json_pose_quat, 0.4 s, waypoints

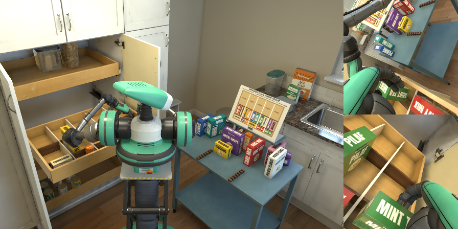R 524 54 1082, 0 -1 -100, 76 65 0, 43, tips 15 18 124, 23 76 125, 6 76 125, -10 43 56, -22 42 51. L 390 171 1134, 21 4 -98, -17 98 0, 61, tips 15 -9 125, 23 -85 126, 7 -85 126, -10 -40 66, -21 -39 59. Base. Camera -1276 -62 2153, 86 -5 -50, -3 -100 4
{"right": {"position": [0.524, 0.054, 1.082], "rotation": [0.003, 0.421, 0.907, -0.003], "gripper": 0.043, "thumb": [0.015, 0.018, 0.124], "index": [0.023, 0.076, 0.125], "middle": [0.006, 0.076, 0.125], "ring": [-0.010, 0.043, 0.056], "little": [-0.022, 0.042, 0.051]}, "left": {"position": [0.390, 0.171, 1.134], "rotation": [0.106, -0.087, 0.991, 0.010], "gripper": 0.061, "thumb": [0.015, -0.009, 0.125], "index": [0.023, -0.085, 0.126], "middle": [0.007, -0.085, 0.126], "ring": [-0.010, -0.040, 0.066], "little": [-0.021, -0.039, 0.059]}, "base": [0.000, 0.000, 0.000]}

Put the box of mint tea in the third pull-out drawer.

{"right": {"position": [0.523, 0.054, 1.022], "rotation": [0.009, 0.423, 0.906, 0.000], "gripper": 0.028, "thumb": [0.019, 0.060, 0.109], "index": [0.022, 0.053, 0.119], "middle": [0.005, 0.055, 0.118], "ring": [-0.011, 0.043, 0.056]}, "left": {"index": [0.024, -0.085, 0.126], "middle": [0.007, -0.086, 0.126], "little": [-0.021, -0.039, 0.060]}}
